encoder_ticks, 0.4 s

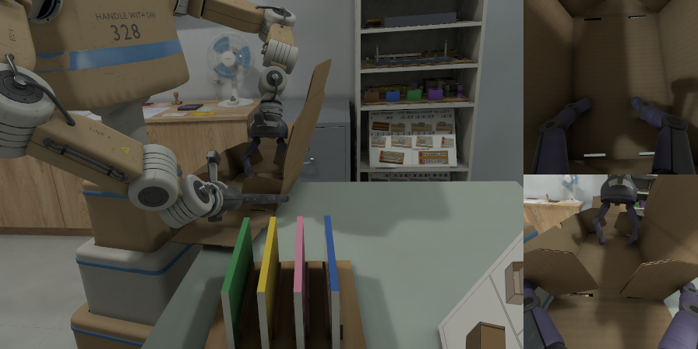R joints 46 41 -88 80 -22 36 118, 329 -89 830, -4 93 -36, 100 5 3, 126, tips 0 -102 126, 0 101 129. L joints 70 27 -102 100 -43 -12 156, 334 60 819, 3 -48 -88, -100 -6 -1, 60, tips 0 38 146, 0 -38 146. Torso joints 541. Base. Camera 683 -842 1169, -35 88 -33, 94 34 -7
2566,2515,1047,2954,1794,2455,3393,126,0,-102,126,0,101,129,2843,2360,886,3189,1558,1907,3821,60,0,38,146,0,-38,146,541,0,0,2048

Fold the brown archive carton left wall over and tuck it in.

2560,2512,1060,2944,1795,2493,3407,126,0,-102,127,0,101,129,2831,2350,878,3165,1566,1906,3808,77,0,40,147,0,-53,147,541,0,0,2048
